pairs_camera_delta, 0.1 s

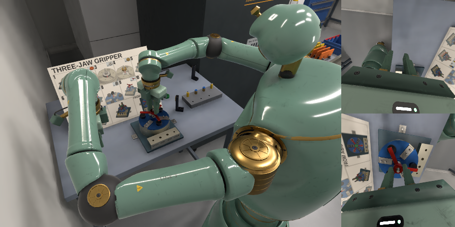R -71 -18 869, 0 74 67, 78 42 -47, 25. L -229 85 679, 0 75 66, -37 -61 70, 28. Base. Camera 685, 0 -75 -67

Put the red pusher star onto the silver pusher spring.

R: position x=-1 y=+1 z=+1 rotation rx=+0.0 ry=-0.4 rz=-0.4 grip=+14 | L: position x=+0 y=+0 z=+0 | base forward=+0 left=+0 turn_left=+0.0
